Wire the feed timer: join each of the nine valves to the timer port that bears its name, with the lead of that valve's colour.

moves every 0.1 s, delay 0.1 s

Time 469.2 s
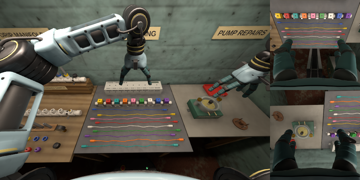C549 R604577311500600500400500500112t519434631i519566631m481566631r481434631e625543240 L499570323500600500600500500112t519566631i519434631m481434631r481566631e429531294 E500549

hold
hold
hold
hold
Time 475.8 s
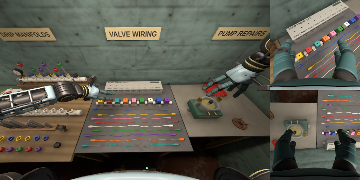C549 R593580314484599502401484496112t519434631i519566631m481566631r481434631e625542242 L451607336540571558582500443112t519566631i519434631m481434631r481566631e375549252 E500549

R395496510502501545500
R383485509498507553500
R379473509493515560500
R384461513485524564500
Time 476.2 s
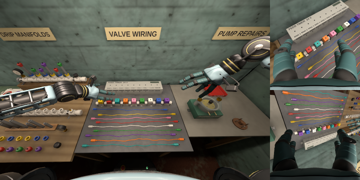C549 R557577318437577504422437501112t519434631i519566631m481566631r481434631e624541246 L451607336540571558582500443112t519566631i519434631m481434631r481566631e375549252 E500549

R398455521476533565500
R418459533465541562500
R442474545456548556500e493506522
R469497554449553547500e494508519
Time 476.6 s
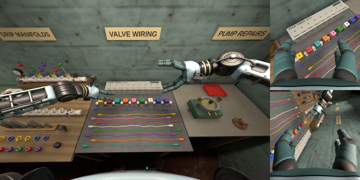C549 R526562327406525521487412546112t519434631i519566631m481566631r481434631e622542253 L451607336540571558582500443112t519566631i519434631m481434631r481566631e375549252 E500549

R499522558447557536500e496511513
R523546552447557524500e499513506
R538565537448554513500e501514501 L501499499
R542579517448547505500e501515501
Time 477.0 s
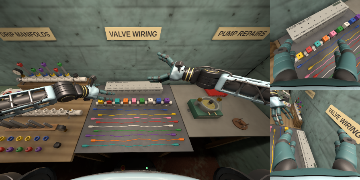C549 R529571346425520563550455574112t519434631i519566631m481566631r481434631e621544256 L451607336540571558582500443112t519566631i519434631m481434631r481566631e375549252 E500549

R539583496450539499500e501512500
R533578480454530496500e501509499
R526567470460522494500e500507500
R519551470468515494500e500506501
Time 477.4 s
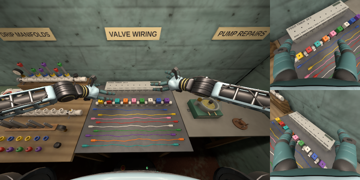C549 R540597343451556567576490564112t519434631i519566631m481566631r481434631e622548255 L451607336540571558582500443112t519566631i519434631m481434631r481566631e375549252 E500549

R512535475477509496500
R506520484486505497500
hold
R501503496497501499500
